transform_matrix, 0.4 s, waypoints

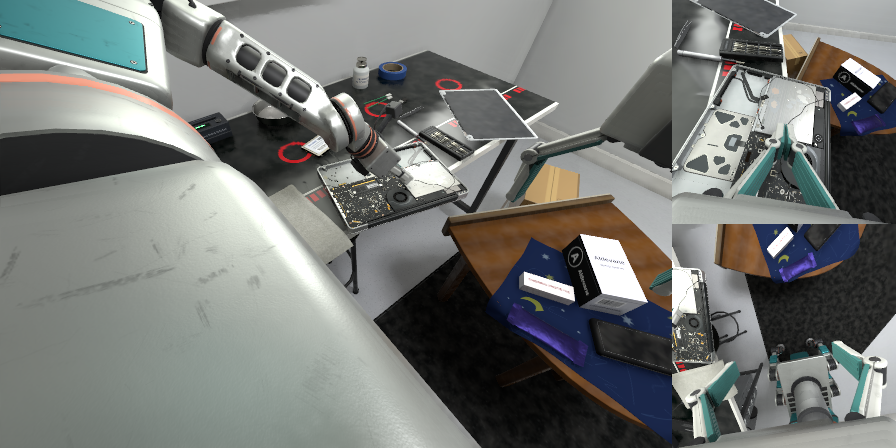R 493 47 254, 0 0 -100, 0 -100 0, 144. L 615 378 44, 67 -16 -72, -23 -97 0, 0. Camera 160 61 510, 38 50 -78, 80 -61 0
right matrix: 1.000 0.000 -0.001 0.493 0.000 -1.000 0.000 0.047 -0.001 0.000 -1.000 0.254; gripper: 0.144
left matrix: 0.705 -0.226 0.672 0.615 -0.163 -0.974 -0.157 0.378 0.690 0.001 -0.724 0.044; gripper: 0.000

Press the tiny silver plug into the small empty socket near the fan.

left matrix: 0.707 -0.216 0.674 0.607 -0.155 -0.976 -0.149 0.380 0.690 0.001 -0.724 0.043
